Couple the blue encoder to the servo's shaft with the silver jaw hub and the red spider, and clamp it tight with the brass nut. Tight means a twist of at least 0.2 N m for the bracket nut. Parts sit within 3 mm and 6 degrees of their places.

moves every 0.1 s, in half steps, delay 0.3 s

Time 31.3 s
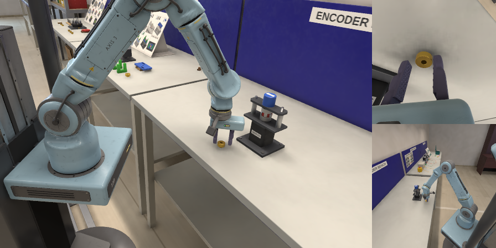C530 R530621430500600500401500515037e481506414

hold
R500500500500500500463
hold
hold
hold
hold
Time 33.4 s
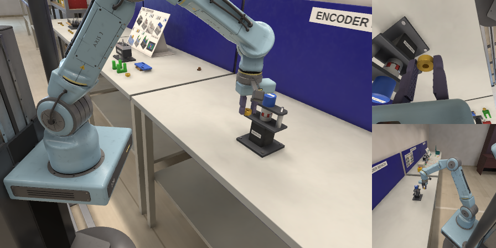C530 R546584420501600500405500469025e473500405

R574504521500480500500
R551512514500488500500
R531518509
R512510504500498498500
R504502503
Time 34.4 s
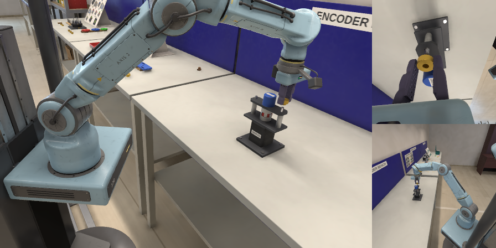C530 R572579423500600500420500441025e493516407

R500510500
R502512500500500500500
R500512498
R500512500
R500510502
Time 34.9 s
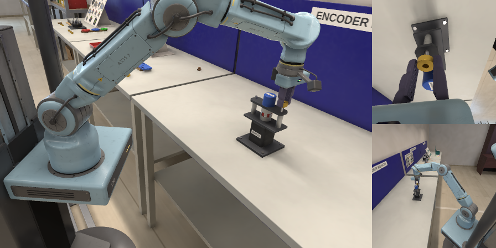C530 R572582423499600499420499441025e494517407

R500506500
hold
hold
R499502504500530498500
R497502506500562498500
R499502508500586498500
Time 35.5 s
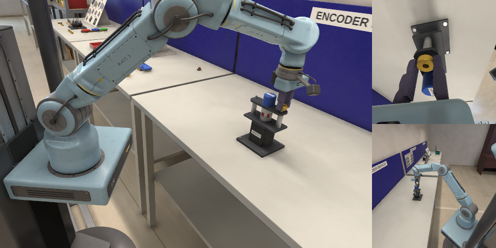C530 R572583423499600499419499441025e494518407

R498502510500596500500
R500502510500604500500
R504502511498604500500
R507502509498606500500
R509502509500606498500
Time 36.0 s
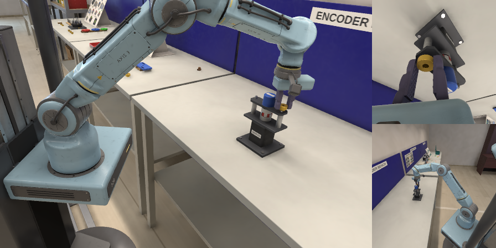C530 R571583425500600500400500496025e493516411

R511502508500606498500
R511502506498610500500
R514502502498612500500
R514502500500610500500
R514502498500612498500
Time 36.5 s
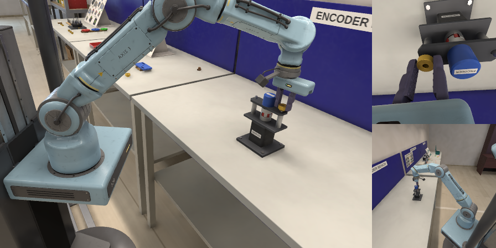C530 R573583428500600500442500582025e493517418

R513502494498612498500
R513502492498612500500
R512502490500612500500
R510502487500612500500
R506502485500610500500
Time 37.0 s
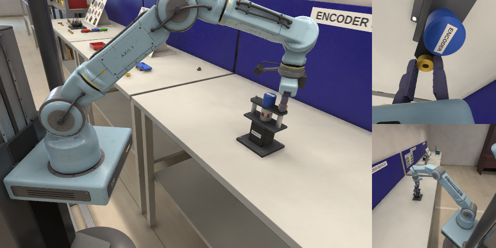C530 R576583428500600500543500590025e495520425

R504502484498610500500
R502502484498612500500
R498502484500612498500
R496502485500614498500
R494504485498616500500
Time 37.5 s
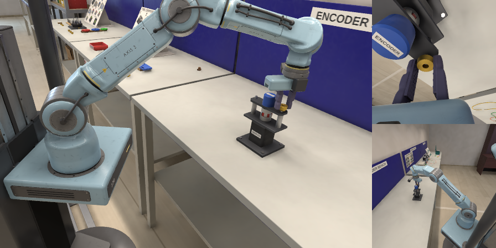C530 R578584426500600500600500507025e497523431

R492504487498616500500
R489504490498618500500
R489502492498606500500
R491502495498588500500
R495502495498558500500
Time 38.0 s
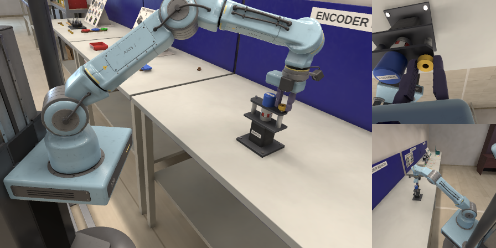C530 R576584423500600500543500410025e497526439

R497502495498524500500
hold
hold
R503502494498482500510
R505502495498460502508
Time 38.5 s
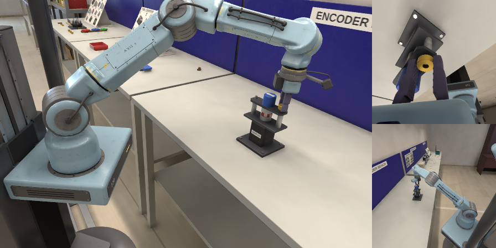C530 R574584422501600500489500401025e496527443

R509502497500438502500
R510500502500420500500
R512498504500404500500
R513498508500392500500
R513500510500390500500
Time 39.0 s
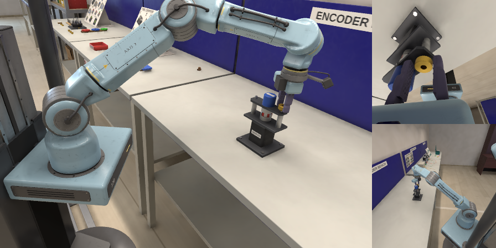C530 R575584422500600500516500401033e497527441

R508500511500390502500
R506500513500386502500
R502500514502388502500
R498498516502388500500
R496500516500388500500
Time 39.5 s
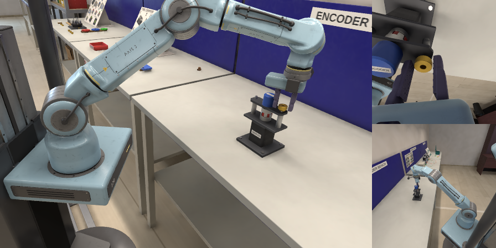C530 R578584424500600499591499459033e498525433

R494500513500388500500
R492500511500390500500
R489500508500386500500
R487500508500388502500
R485500504500390502500
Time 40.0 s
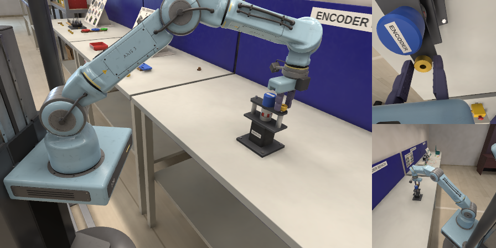C530 R578584428500600500580500560033e497522427

R484500500500390500500
R484500498500386500500
R486500496500388500500
R487500492500390500500
R490498488500392500500
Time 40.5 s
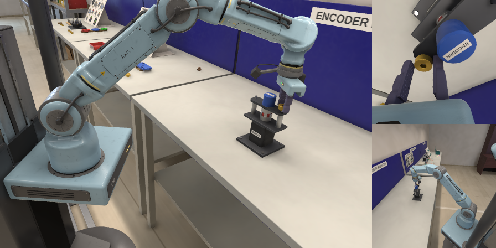C530 R574584429500600500486500599033e495518421

R492498487500392500500
R496500487500394500500
R498500486500394500500
R500500486502398502500
R504500486502404502500
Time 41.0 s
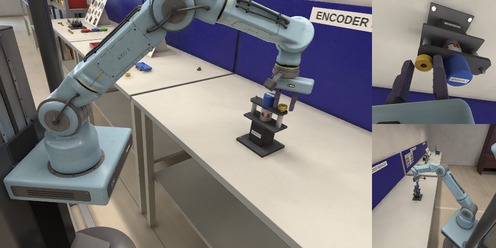C530 R571584427500600499408501538033e492516413

R507500491500416500500
R507500495500442500500
R502500498500476500500
hold
R500500500
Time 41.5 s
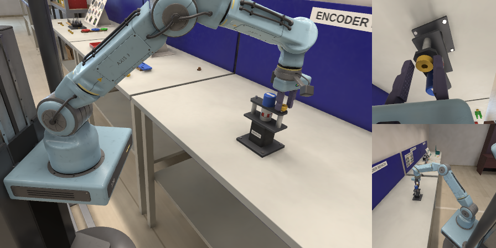C530 R572584423500600500414500449033e494517406

R500500500500500500467
R500500502500516500500
R499500506500544500500
R497500508500570500500
R498500510500588500500
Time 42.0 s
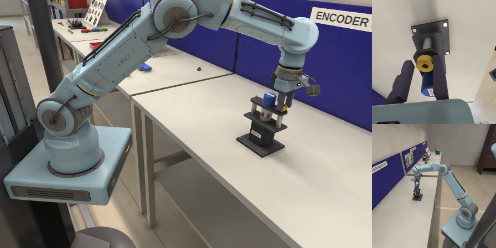C530 R572584423500600499420500440031e494517405

R500500512500600498500
R502500512500604498500
R504500513500606500500
R506500511500606500500
R509500509500606498500
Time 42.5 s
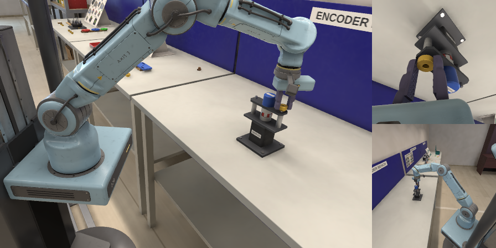C530 R571584425500600500401500514024e493516412

R511500508498608500500
R513500506498612500500
R514500504500612498500
R514500500500612498500
R514500498498614500500
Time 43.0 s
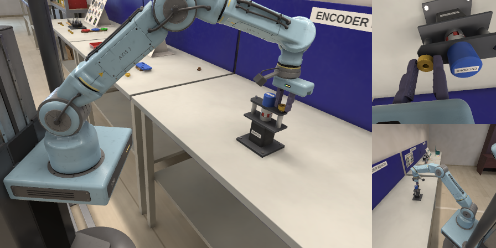C530 R573584428500600500451500587024e494517418

R515500496498612500500
R513500494498610498500
R512500490498610498500e506514529
R510500489500614500500
R506500487500612500500
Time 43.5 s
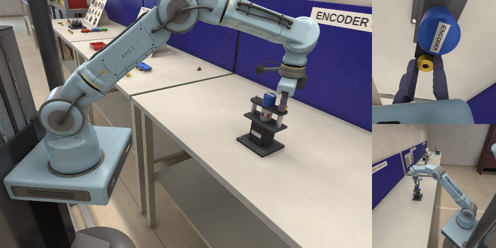C530 R576584428500600500560500580024e496521426

R504500486498612500500
R500500486498612500500
R498500488498612498500
R496500489498612498500
R493500491498614500500
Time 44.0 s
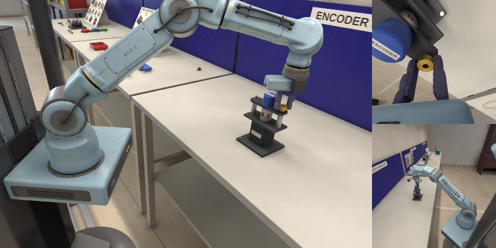C530 R578584425500600500600500496024e497524432

R491500493498614500500
R489500494498612498500
R490500497500598498500
R492500499500576500500
R496500499498540500500
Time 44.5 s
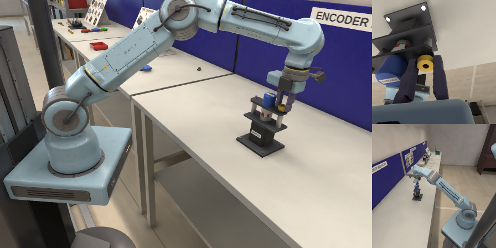C530 R576584423500600500544500410024e497526439

R498500500
R500500500500502500500
hold
R500500500498494500510
R503500496500478500508
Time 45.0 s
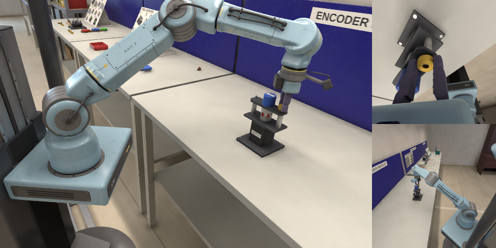C530 R574584422500600500490500400024e496527444

R505500495500458500500
R509500495500436500500
R512500502500418500500
R513500506500402500500
R513500508500390500500
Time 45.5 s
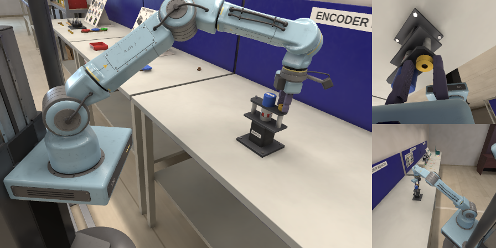C530 R575584422500600500506500400033e496527442

R511500510500386502500
R508500511500386502500
R504500515500386500500
R502498516500386500500
R498498516500388502500
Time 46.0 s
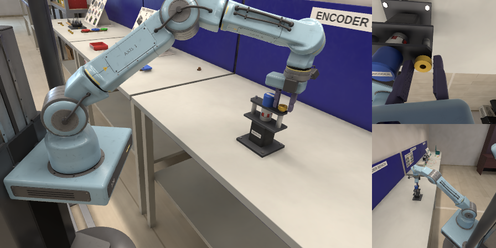C530 R578584423500600499583499445033e498525434

R496502514500388502500
R492500513500388500500
R490498511500388500500
R487500508500390502500
R487500506500388502500
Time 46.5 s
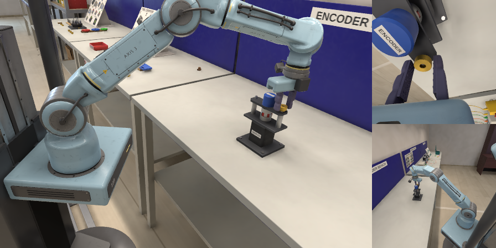C530 R578584427500600500582500557033e497522427

R485500504500386500500
R484500500500388500500
R484500496500388500500
R487498494500390500500
R489500490500392500500
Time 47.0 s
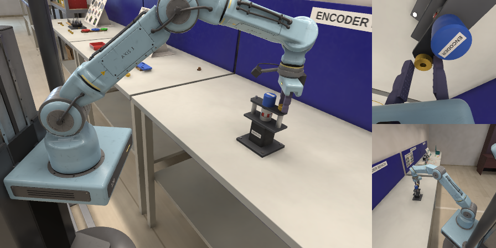C530 R575584429500600500501500600033e495519422

R492500489500392502500
R494498487500394502500
R494500487500392500500
R498500486500394500500
R500500486500396500500
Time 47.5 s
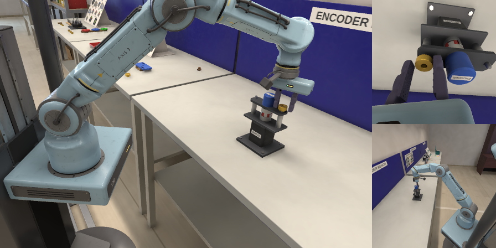C530 R571584427500600499414500551033e493516414

R506500489502408500500
R507500491502420500500
R507500495500448500500
R502502498500480500500
hold
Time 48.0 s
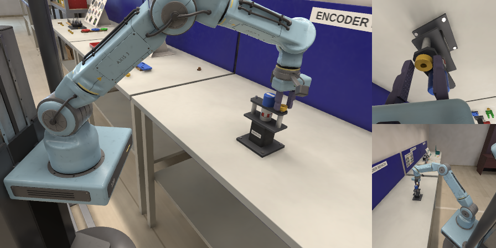C530 R571584424500600500409500458033e493516407

R500500500500500500500
R500500502500502500468
R499500504500520500500
R499500504500544500500
R499500506500572500500
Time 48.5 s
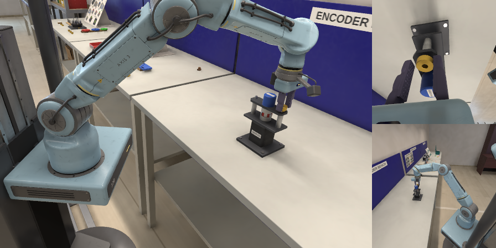C530 R572584423500600500421500438033e494517405

R498500510500594500500
R500500510500602500500
R502500510500604500500
R504500511500608500500
R508500511500610500500
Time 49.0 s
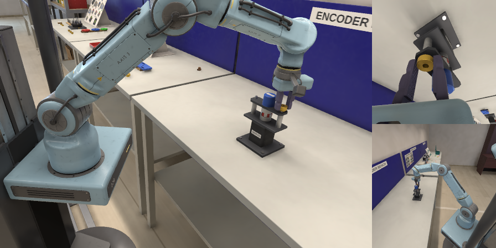C530 R571584425500600500401500485025e493517409

R511502510498608500500
R511502508498610500500
R514502504500610500500
R514502502500610498500
R514502500498610498500
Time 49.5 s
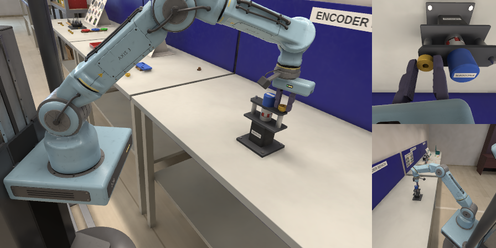C530 R572584427500600500434500575025e493517417

R514502498498612500500
R515502494500610500500
R513502492500610500500
R512502490498608500500
R510502489498608498500
